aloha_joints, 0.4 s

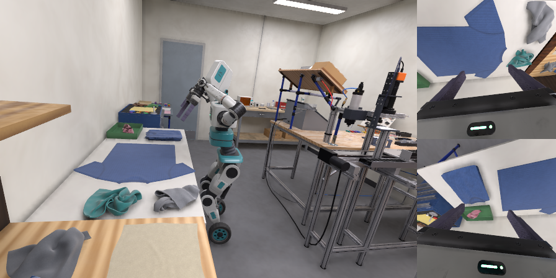R joints 142 27 -88 117 -71 101 -78, 372 -103 1191, 55 -15 -82, 25 97 0, 128. L joints 16 111 28 124 105 -95 53, 371 394 1179, 51 20 -84, -28 96 5, 128. Torso joints 329. Base. Camera 287 1750 1455, -8 -95 -29, -99 5 9
[0.282, 1.939, 0.484, 2.161, 1.825, -1.662, 0.930, 1.00, 2.479, 0.474, -1.529, 2.036, -1.238, 1.755, -1.357, 1.00, 0.329, 0.000, 0.000, 0.000]

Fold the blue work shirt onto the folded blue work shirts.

[0.420, 1.906, 0.229, 2.170, 1.787, -1.636, 0.649, 1.00, 2.479, 0.474, -1.530, 2.039, -1.238, 1.754, -1.354, 1.00, 0.330, 0.000, 0.000, 0.000]
